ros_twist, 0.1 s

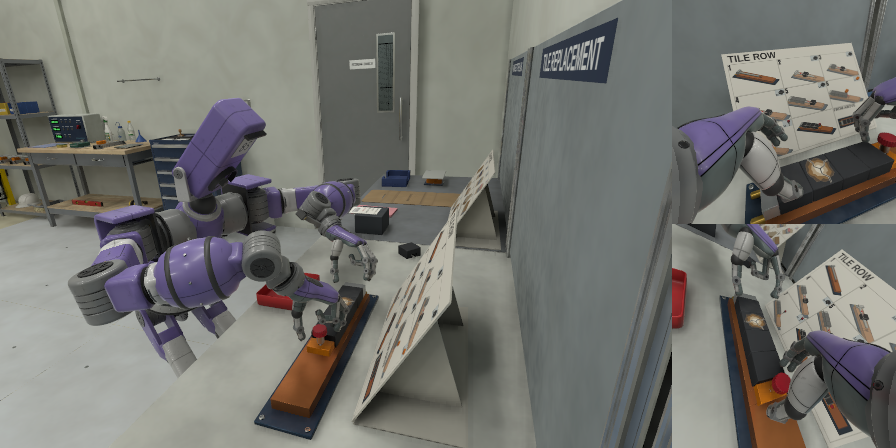R 597 -58 84, 0 -1 -100, 39 92 -1, 59, tips 15 9 124, 24 84 125, 6 84 125, -10 40 65. L 532 134 101, 34 -40 -85, -92 -34 -21, 68, tips 15 -5 124, 24 -88 126, 6 -88 125, -10 -40 66. Base. Camera 1081 -535 561, -62 70 -35, 76 65 -5

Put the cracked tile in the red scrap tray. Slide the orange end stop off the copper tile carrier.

right_twist: {linear: {x: -0.004, y: -0.005, z: -0.005}, angular: {x: 0.00, y: -0.06, z: -1.72}}
right_gripper: {position: 0.060}
right_thumb: {thumb_x: 0.000, thumb_y: 0.000, thumb_z: 0.000}
right_index: {index_x: 0.000, index_y: 0.000, index_z: 0.000}
right_middle: {middle_x: 0.000, middle_y: 0.000, middle_z: 0.000}
right_ring: {ring_x: 0.000, ring_y: 0.000, ring_z: 0.000}
left_twist: {linear: {x: 0.000, y: 0.000, z: 0.000}, angular: {x: 0.00, y: 0.00, z: 0.00}}
left_gripper: {position: 0.068}
left_thumb: {thumb_x: 0.000, thumb_y: 0.000, thumb_z: 0.000}
left_index: {index_x: 0.000, index_y: 0.000, index_z: 0.000}
left_middle: {middle_x: 0.000, middle_y: 0.000, middle_z: 0.000}
left_ring: {ring_x: 0.000, ring_y: 0.000, ring_z: 0.000}
cmd_vel: {linear: {x: 0.000, y: 0.000}, angular: {z: 0.00}}
